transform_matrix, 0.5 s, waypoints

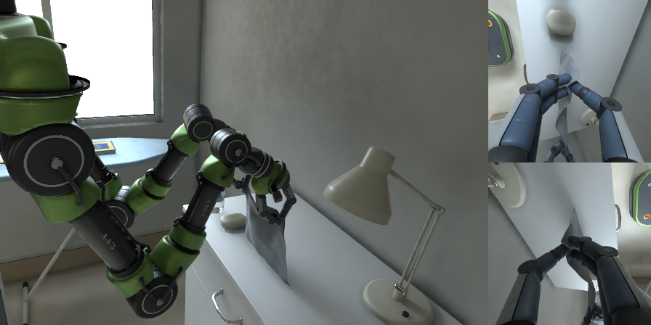R 569 -175 1156, 32 0 -95, -92 24 -31, 0, tips 0 -8 145, 12 5 147, -12 7 146. L 570 19 1158, 32 0 -95, 95 0 32, 0, tips 0 8 145, 12 -6 146, -12 -7 146. Camera 90 -843 1633, 45 81 -39, 89 -45 8
right matrix: -0.222 -0.921 0.321 0.569 -0.972 0.235 0.004 -0.175 -0.079 -0.311 -0.947 1.156; gripper: 0.000; thumb: 0.000 -0.008 0.145; index: 0.012 0.005 0.147; middle: -0.012 0.007 0.146
left matrix: 0.002 0.947 0.322 0.570 1.000 -0.001 -0.005 0.019 -0.004 0.322 -0.947 1.158; gripper: 0.000; thumb: 0.000 0.008 0.145; index: 0.012 -0.006 0.146; middle: -0.012 -0.007 0.146

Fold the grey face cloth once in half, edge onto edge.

right matrix: -0.216 -0.906 0.363 0.553 -0.972 0.234 0.004 -0.175 -0.089 -0.352 -0.932 1.158; thumb: 0.000 0.000 0.143; index: 0.012 -0.002 0.144; middle: -0.012 0.003 0.145
left matrix: 0.002 0.931 0.364 0.556 1.000 -0.001 -0.004 0.019 -0.003 0.364 -0.931 1.159; thumb: 0.000 0.000 0.141; index: 0.012 0.000 0.144; middle: -0.012 -0.001 0.144
